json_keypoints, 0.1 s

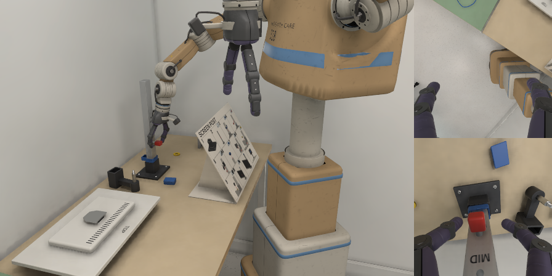R 434 -444 911, 21 -11 -97, 69 73 6, 56, tips 0 -37 146, 0 36 147. L 351 348 1290, 0 0 -100, 0 -100 0, 126, tips 0 75 146, 0 -74 147. Base. Camera 558 925 1447, -23 -91 -36, -97 25 -3
{"right": {"points": [409.2, -431.2, 1027.3, 407.6, -472.1, 908.2, 460.0, -416.7, 913.0], "thumb": [0.0, -37.1, 146.0], "index": [0.0, 35.8, 146.5]}, "left": {"points": [351.0, 347.6, 1410.1, 350.8, 274.5, 1290.2, 350.7, 420.6, 1290.1], "thumb": [0.0, 74.6, 146.0], "index": [0.0, -74.1, 146.5]}, "base": [0.0, 0.0, 0.000]}

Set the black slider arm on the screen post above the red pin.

{"right": {"points": [407.9, -430.1, 1027.6, 406.3, -471.1, 908.4, 458.8, -415.5, 913.3], "thumb": [0.0, -36.8, 145.9], "index": [0.0, 36.2, 146.6]}, "left": {"points": [351.2, 347.5, 1410.1, 351.0, 274.5, 1290.0, 350.9, 420.6, 1290.1]}, "base": [-0.1, -0.2, 0.000]}
